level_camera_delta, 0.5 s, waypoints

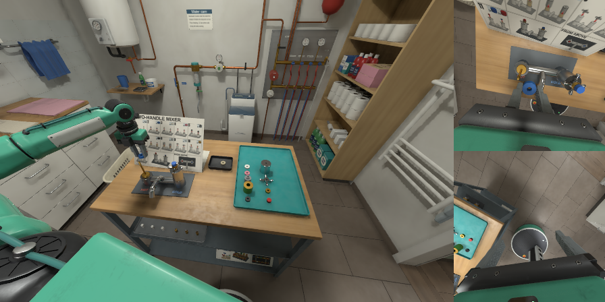R 522 336 113, 0 100 0, 57 0 -82, 110. L -385 450 508, 0 100 0, 100 0 -8, 29. Base. Camera 1479, 0 65 76, 100 0 0

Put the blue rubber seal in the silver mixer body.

R500500500 L470522503500500500495 B500500500
